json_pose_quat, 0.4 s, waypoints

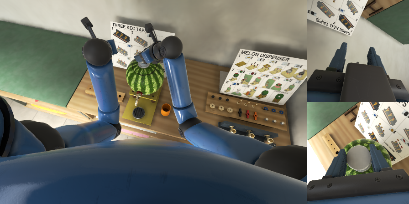R 550 102 358, 46 55 -70, 76 -65 0, 53. L 523 252 417, 72 27 -64, -37 93 -3, 50. Base. Camera 90 6 864, 40 4 -91, 9 -100 0
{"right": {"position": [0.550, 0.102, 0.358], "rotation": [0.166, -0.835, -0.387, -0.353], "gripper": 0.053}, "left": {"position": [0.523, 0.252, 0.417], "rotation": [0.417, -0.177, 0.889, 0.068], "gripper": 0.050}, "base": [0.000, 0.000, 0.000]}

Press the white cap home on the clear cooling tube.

{"right": {"position": [0.550, 0.102, 0.350], "rotation": [0.166, -0.835, -0.387, -0.355], "gripper": 0.047}, "left": {"position": [0.522, 0.251, 0.417]}}
